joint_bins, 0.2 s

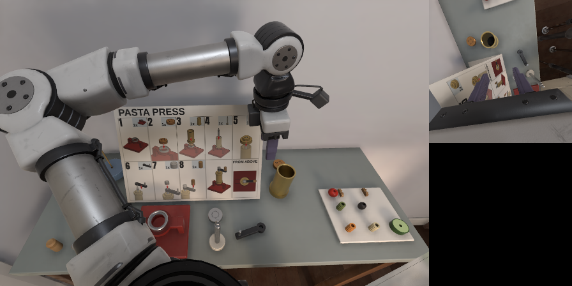R joints -27 108 71 123 63 88 9, 513 -261 1076, -5 -12 -99, -94 34 0, 52. Torso joints 645. Base. Camera 245 -28 1436, 64 -24 -73, -35 -94 0

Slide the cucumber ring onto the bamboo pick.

144 131 135 130 135 109 91 121 127 128 128 128
